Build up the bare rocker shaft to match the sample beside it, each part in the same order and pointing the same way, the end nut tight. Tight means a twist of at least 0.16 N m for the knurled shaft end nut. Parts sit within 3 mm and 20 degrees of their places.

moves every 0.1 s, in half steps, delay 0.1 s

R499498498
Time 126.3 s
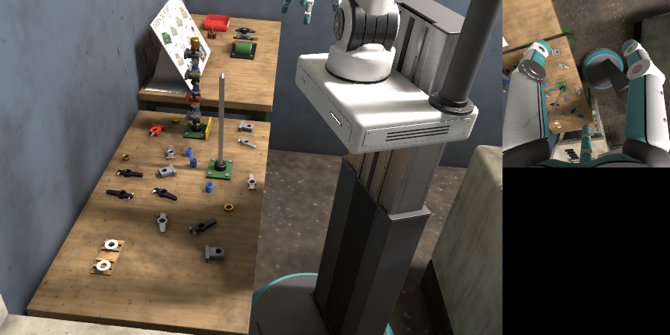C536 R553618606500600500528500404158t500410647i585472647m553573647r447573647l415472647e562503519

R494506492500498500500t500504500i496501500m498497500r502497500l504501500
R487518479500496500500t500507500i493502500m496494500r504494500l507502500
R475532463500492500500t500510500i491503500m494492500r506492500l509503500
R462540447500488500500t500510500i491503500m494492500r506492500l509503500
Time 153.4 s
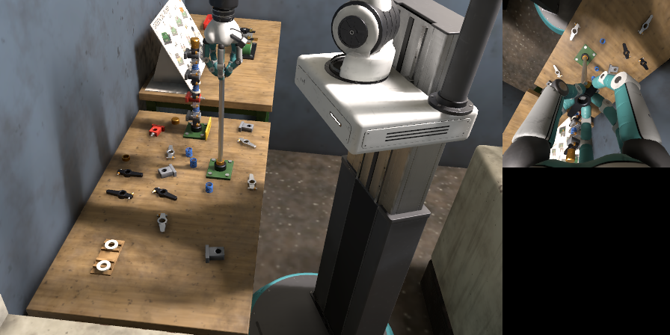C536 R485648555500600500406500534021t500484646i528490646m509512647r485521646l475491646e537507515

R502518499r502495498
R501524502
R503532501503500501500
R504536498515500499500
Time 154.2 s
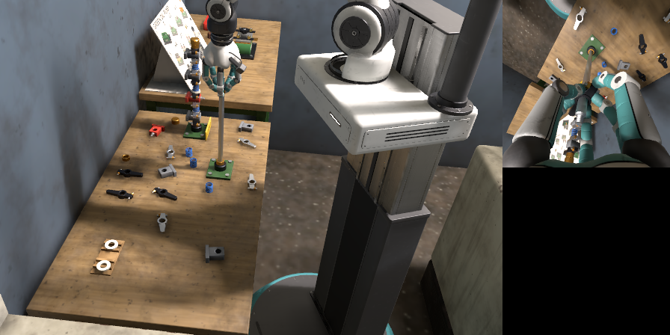C536 R485660554501598518406494533021t500485646i528490646m509512647r485522646l475492646e529510517

R504528498524500499500
R504530498524500499500
R504530498524500499500
R505532497529502499500
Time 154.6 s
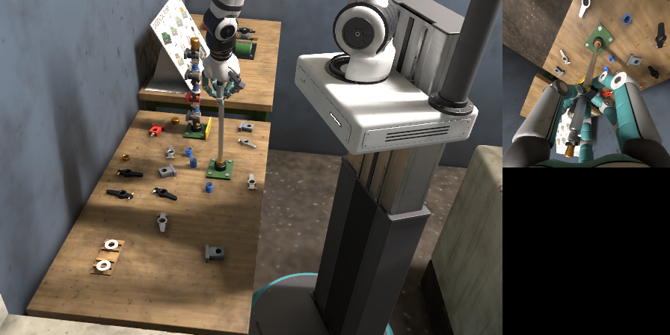C536 R485666554501594535406489532022t500485646i528491646m509512646r484522646l475492647e523513515

R504534496531502500500
R503542496524500499500t500504498i497502498m496493496r502493497l507502497
R504552498i500501499
R503564501503500501500i499500499r504493497
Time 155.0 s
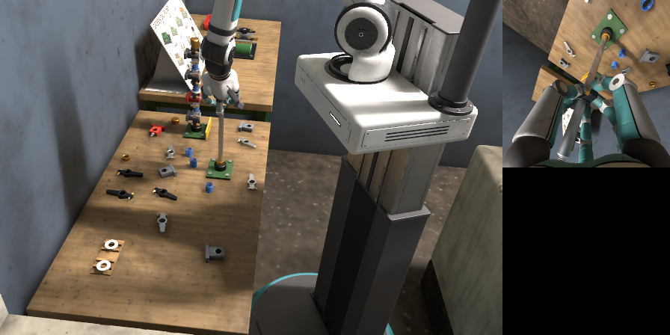C536 R485673554502586551406485530022t500486646i523493645m509512647r483522647l474492647e511520513

R504576503
R504586503
R503590501
R503588501
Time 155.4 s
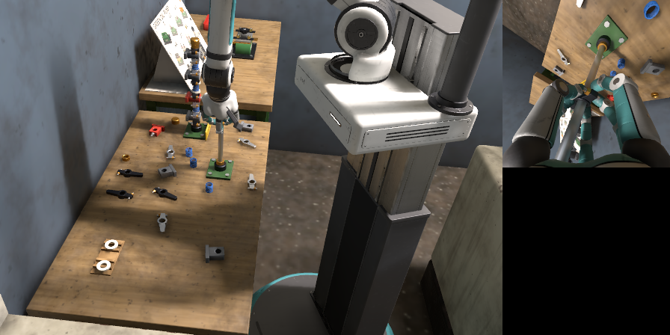C536 R485690554502586551406485530022t500485646i523493644m510512647r484522647l474492647e499533517

R504586503
R504584503
R503584501t500503499m494494496
R504578500
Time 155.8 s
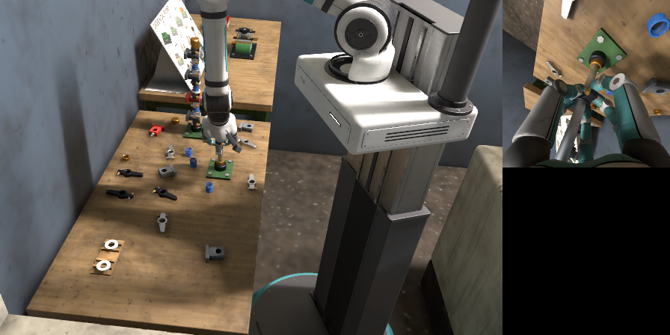C536 R485709554502586551406485530022t500485646i523493644m510512647r484522647l475491647e488551521

R504566498
R502550499
R502536499m495495497r503494497l506502497
R502518499t500501500m498498499r502497499l503501499
